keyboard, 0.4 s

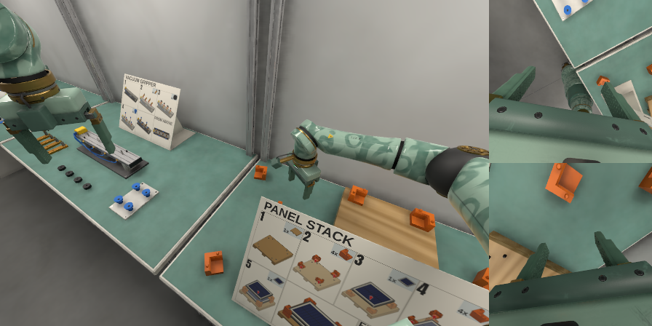R 183 504 452, 8 100 6, -39 -2 92, 76. L -345 255 324, 0 100 0, 96 0 26, 110. Base. Camera 618, 0 66 75, 100 0 0

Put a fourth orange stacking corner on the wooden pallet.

R> a42 f50 s5 k2 e10 j4
